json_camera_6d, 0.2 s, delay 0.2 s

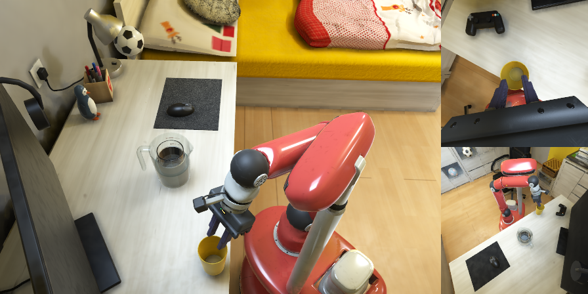R -8 215 782, -29 77 56, -60 -61 52, 30. Camera 877, -1 -65 -76
{"arm": {"position": [-0.008, 0.215, 0.782], "rotation": [-0.742, 0.185, -0.645, -0.603, -0.606, 0.519], "gripper": 0.030}}

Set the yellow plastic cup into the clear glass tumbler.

{"arm": {"position": [-0.012, 0.224, 0.790], "rotation": [-0.742, 0.185, -0.645, -0.603, -0.606, 0.519], "gripper": 0.030}}
